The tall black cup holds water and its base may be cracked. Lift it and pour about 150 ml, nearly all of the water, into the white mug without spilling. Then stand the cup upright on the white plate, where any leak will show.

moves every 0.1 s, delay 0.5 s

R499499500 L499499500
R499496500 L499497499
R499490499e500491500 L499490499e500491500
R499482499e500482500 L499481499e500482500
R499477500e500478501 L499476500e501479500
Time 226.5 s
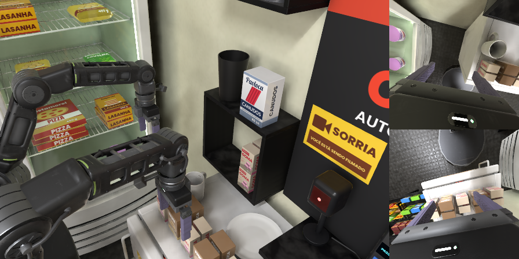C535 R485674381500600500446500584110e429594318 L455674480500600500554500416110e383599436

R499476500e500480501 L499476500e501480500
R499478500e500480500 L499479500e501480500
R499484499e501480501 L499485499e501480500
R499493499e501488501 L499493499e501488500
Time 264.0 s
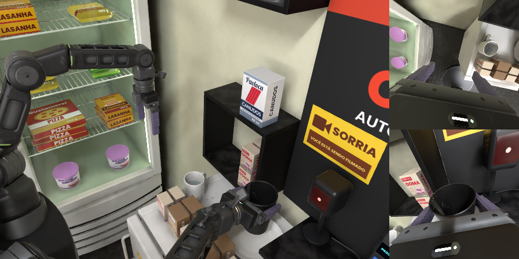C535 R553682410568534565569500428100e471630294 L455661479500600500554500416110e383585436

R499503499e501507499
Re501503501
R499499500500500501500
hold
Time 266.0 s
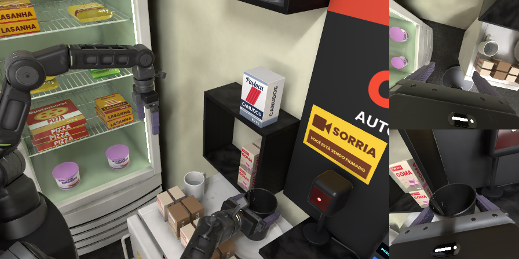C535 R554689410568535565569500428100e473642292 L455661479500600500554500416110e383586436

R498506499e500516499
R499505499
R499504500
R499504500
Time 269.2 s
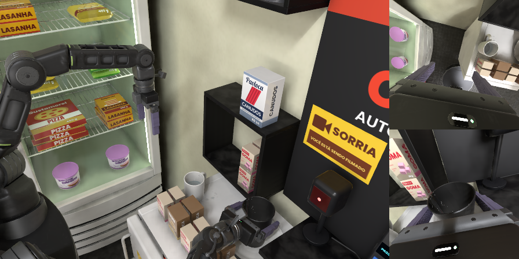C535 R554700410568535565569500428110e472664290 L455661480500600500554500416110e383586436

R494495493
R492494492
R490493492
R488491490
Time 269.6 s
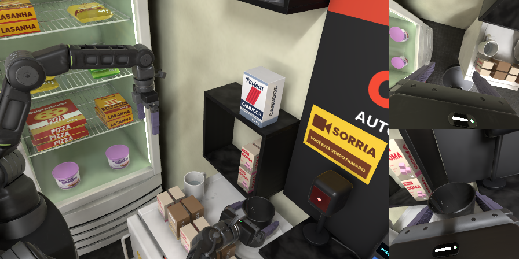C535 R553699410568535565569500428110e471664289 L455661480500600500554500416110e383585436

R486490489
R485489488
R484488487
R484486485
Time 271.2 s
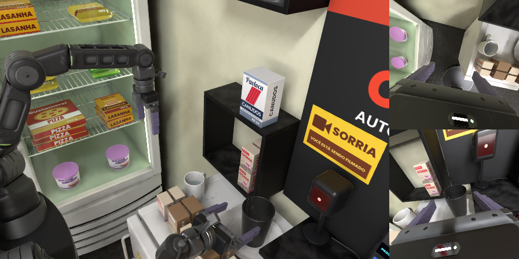C535 R533680390568535565569500428110e454646269 L455661479500600500554500416110e383585436

hold
hold
hold
hold
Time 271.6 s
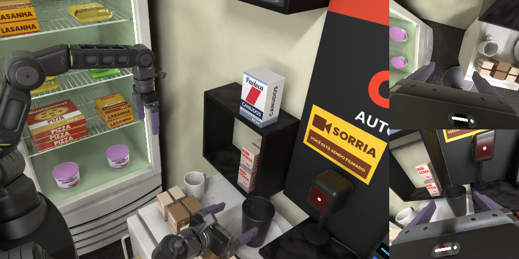C535 R531679389568535565569500428110e452644268 L455661479500600500554500416110e383585436

hold
hold
hold
hold
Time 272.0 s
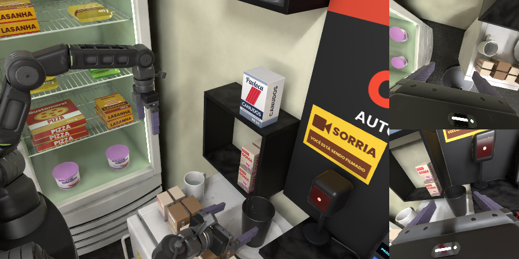C535 R531679389568535565569500428110e452645268 L455661479500600500554500416110e383585436

hold
hold
hold
hold
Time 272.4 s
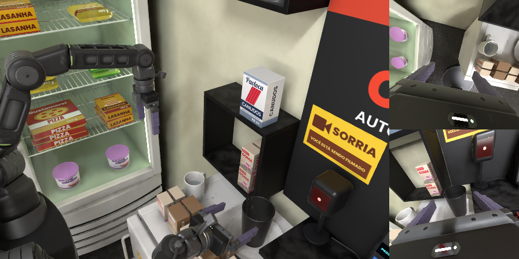C535 R531679389568535565569500428110e452645268 L455661479500600500554500416110e383585436

hold
hold
hold
hold
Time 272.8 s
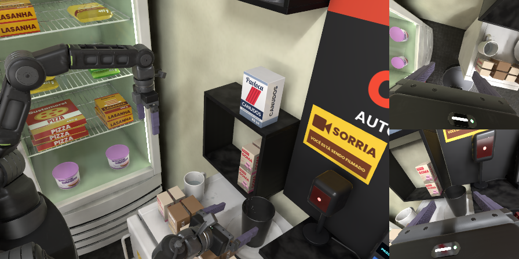C535 R531679389568535565569500428110e452645268 L455661479500600500554500416110e383585436

done
